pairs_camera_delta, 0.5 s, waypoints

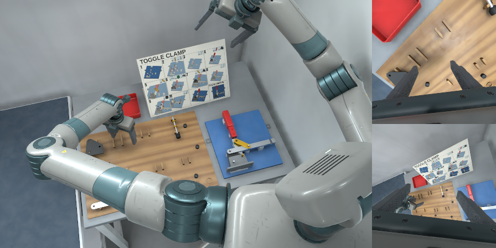R 100 -298 1026, -38 19 90, 89 34 31, 128. L -272 61 1351, 1 51 86, 94 28 -18, 90. Camera 1292, -1 -51 -86

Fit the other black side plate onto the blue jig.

L: position x=-150 y=+10 z=+19 rotation rx=+0.0 ry=-14.7 rz=-24.3
